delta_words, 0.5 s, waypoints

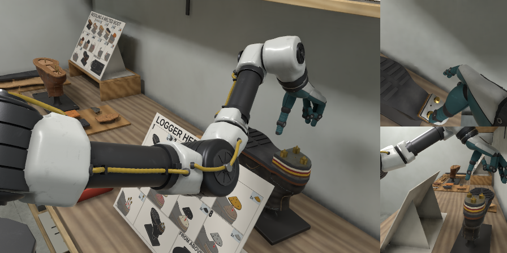R 282 370 785, 0 100 0, 83 0 56, 96, tips 16 -12 123, 23 105 124, 6 107 125, -10 40 66, -21 39 60. Base. Camera 658, 2 44 90, 100 -4 0

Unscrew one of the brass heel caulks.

R away 1 tipaway 0t500500500i500500500m500500500r500501500l500500500 B488489502
